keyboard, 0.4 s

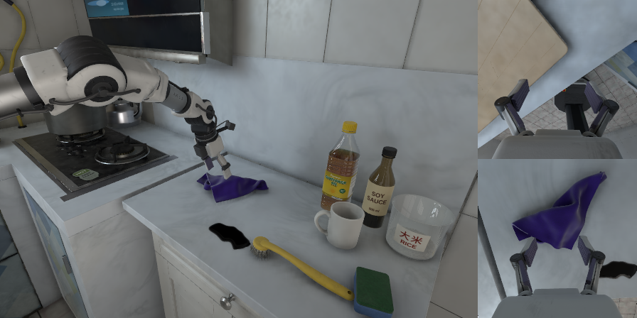R -63 411 785, 21 95 22, 72 0 -70, 73. L -1103 419 866, 0 100 0, 100 0 7, 96. Camera 497, 0 42 91, 100 -1 0

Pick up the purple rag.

R> d1 f5 w1
